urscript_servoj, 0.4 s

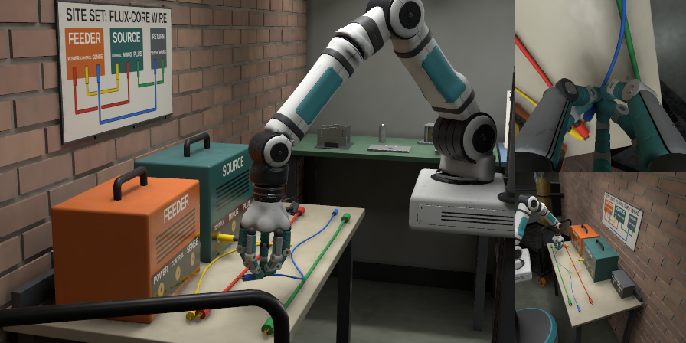R joints -45 33 104 1 40 -60, 443 392 868, 4 5 -100, -25 97 4, 3, tips 0 -10 144, 12 -3 145, 2 3 140, -5 14 146, -14 -8 144. Torso joints 647. Base. Camera 58 1760 1359, 27 -94 -20, -96 -28 1
servoj([-0.7916, 0.5774, 1.8098, 0.0146, 0.6904, -1.0417])
rq_move(250)
set_thumb([0.000, -0.010, 0.144])
set_index([0.012, -0.003, 0.145])
set_middle([0.002, 0.003, 0.140])
set_ring([-0.005, 0.014, 0.146])
set_little([-0.014, -0.008, 0.144])
set_torso([0.647])
set_base([0.000, 0.000, 0.0000])

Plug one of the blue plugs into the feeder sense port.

servoj([-0.7701, 0.5621, 1.8304, 0.0036, 0.6858, -0.9158])
rq_move(255)
set_thumb([0.000, -0.008, 0.142])
set_index([0.003, -0.001, 0.140])
set_middle([0.003, 0.003, 0.140])
set_ring([-0.002, 0.002, 0.140])
set_little([-0.008, -0.002, 0.140])
set_base([0.000, 0.000, 0.0001])
